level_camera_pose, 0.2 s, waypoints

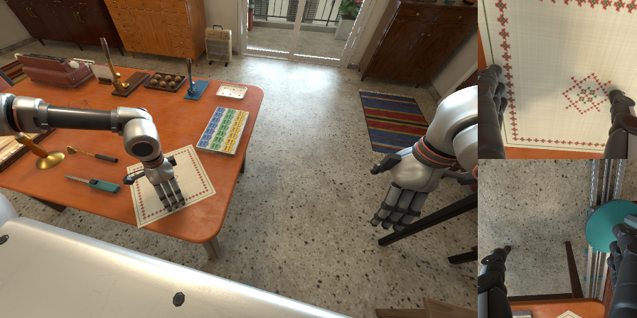R 345 412 216, 0 100 0, -26 0 -97, 126, tips 0 -75 145, 23 74 147, 0 74 147, -23 74 147. L -240 569 326, 0 100 -1, -49 0 87, 126, tips 0 76 145, 23 -74 147, 0 -74 147, -23 -74 146. Base. Head 14 52. Camera 586, 0 78 62, 100 0 0
R586603304500600500474500403126t500500500i500500500m500500500r500500500 L440642331500600499451500587126t500500500i500500500m500500500r500500500 B500500500 E500500

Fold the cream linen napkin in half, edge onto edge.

L445642329500600500450500587126t500499500
